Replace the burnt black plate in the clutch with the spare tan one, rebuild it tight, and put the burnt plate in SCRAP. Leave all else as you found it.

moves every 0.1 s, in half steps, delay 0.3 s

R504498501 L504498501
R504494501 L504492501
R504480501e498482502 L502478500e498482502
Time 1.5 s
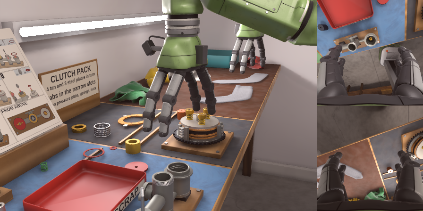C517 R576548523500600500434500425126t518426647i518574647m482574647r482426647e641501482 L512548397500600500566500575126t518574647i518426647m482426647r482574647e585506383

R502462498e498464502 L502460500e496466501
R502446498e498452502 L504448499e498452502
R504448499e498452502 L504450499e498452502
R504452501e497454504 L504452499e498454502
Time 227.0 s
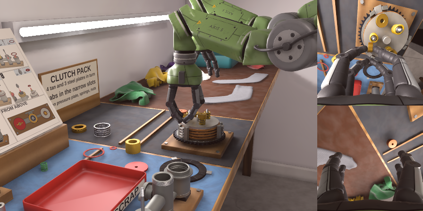C517 R538561545500600500419500442126t518426647i518574646m482574646r482426647e598517498 L519573468500600500596500474011t518513647i518486647m482492647r482506647e569517410

hold
hold
hold
L500496498500506500500
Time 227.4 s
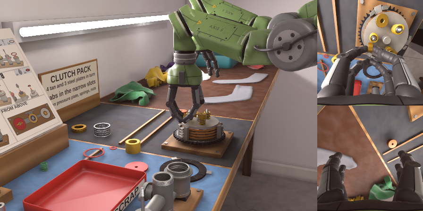C517 R538561545500600500419500442126t518426647i518574646m482574646r482426647e598517498 L519573468500600500596500474006t518511646i518489646m482493646r482504646e569517410

L498496500500512500500
L496496499500524500500
L496498499500532500500
L494498499500536500500
L496498499500538500500
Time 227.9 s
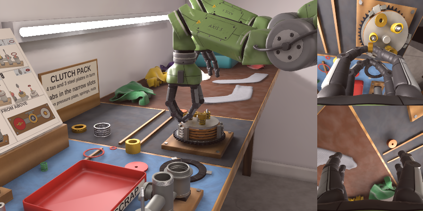C517 R538561545500600500419500442126t518426647i518574646m482574646r482426647e598517498 L518572468500600500595500468006t518511646i518489646m482493646r482504646e569517410

L496498501500538500500
L496498501502538500500
L496500501502536500500
L496500501500534500500
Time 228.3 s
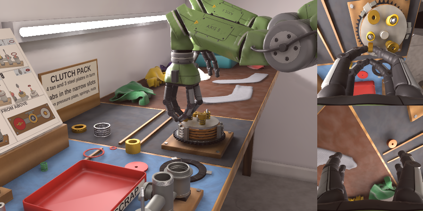C517 R538561545500600500419500442126t518426647i518574646m482574646r482426647e598517498 L517572468500600500583500444006t518511646i518489646m482493646r482504646e568518411

L498500502500530502500
L498500500500526500500
L500500498500514500500
hold
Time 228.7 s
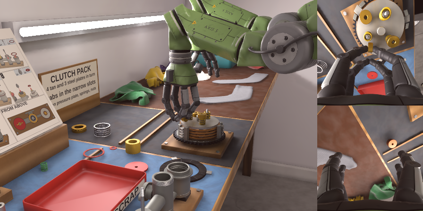C517 R538561545500600500419500442126t518426647i518574646m482574646r482426647e598517498 L516572469500600500566500425006t518511646i518489646m482493646r482504646e567519412

L502500498
hold
hold
hold
Lt500495498i500506498m500506497r500493497
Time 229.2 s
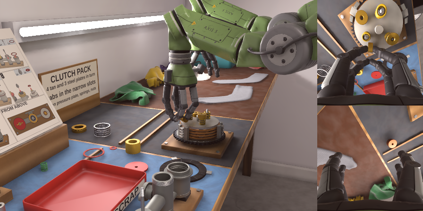C517 R538561545500600500419500442126t518426647i518574646m482574646r482426647e598517498 L516573469500600500559500419006t518511646i518489646m482493646r482504646e567519412

L500498498500502500500t500501500i500501500m500501500r500499500
Li500499500m500499500r500501500
Lt500502500i500499500m500499500r500502500
Lt500502500i500498500m500498500r500502500
Lt500502500i500497500m500498500r500503500
Lt500508500i500492500m500489500r500512500
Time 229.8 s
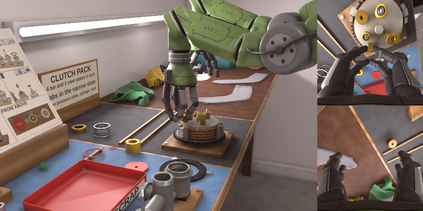C517 R538561545500600500419500442126t518426647i518574646m482574646r482426647e598517498 L516573469500600500558500419009t518513646i518488647m482492647r482506647e567519412

Lt500512500i500488500m500485500r500517500
Lt500509500i500491500
Lt500504500r500509500
hold
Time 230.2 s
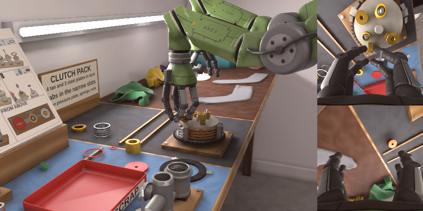C517 R538561545500600500419500442126t518426647i518574646m482574646r482426647e598517498 L516573469500600500559500419017t518517646i518484647m482488647r482510647e567519412

hold
L505498497m500499500
L507498491
L510498487
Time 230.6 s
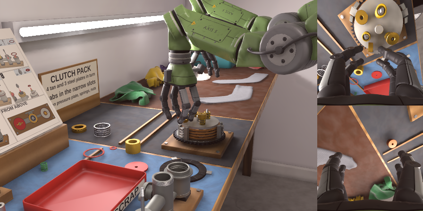C517 R538561545500600500419500442126t518426647i518574646m482574646r482426647e598517498 L516573469500600500559500419034t518525646i518475647m482476647r482525647e567519412

L510498487
L508496489
L508498489
L505498493
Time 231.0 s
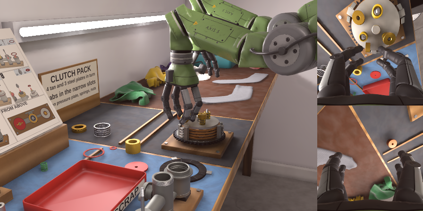C517 R538561545500600500419500442126t518426647i518574646m482574646r482426647e598517498 L517572467500600500559500419034t518525646i518475647m482475647r482525647e568519411

L505498493
L505498493
L505498493
L505498493
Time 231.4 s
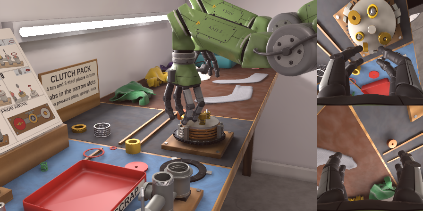C517 R538561545500600500419500442126t518426647i518574646m482574646r482426647e598517498 L518572466500600500559500419034t518525646i518475647m482475647r482525647e569519409

L505498493
L505498493
L505498493
L505498493
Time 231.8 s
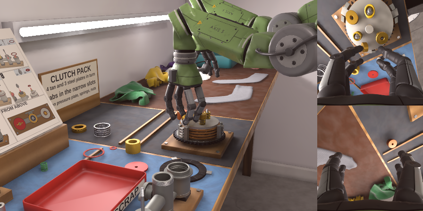C517 R538561545500600500419500442126t518426647i518574646m482574646r482426647e598517498 L519572465500600500559500419034t518525646i518475647m482475647r482525647e570519408

hold
L502498498
hold
hold
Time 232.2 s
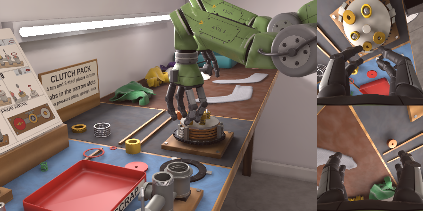C517 R538561545500600500419500442126t518426647i518574646m482574646r482426647e598517498 L519572464500600500559500419034t518525646i518475647m482475647r482525647e571519407

hold
L497504504
L495508509t500498500i500503500m500503500r500497500
L495514509t500492500i500508500m500509500r500491500
L500518502t500499500i500502500m500502500r500498500
L502512498t500495499i500508498m500508498r500492498
Lt500496500i500504500m500504500r500496500
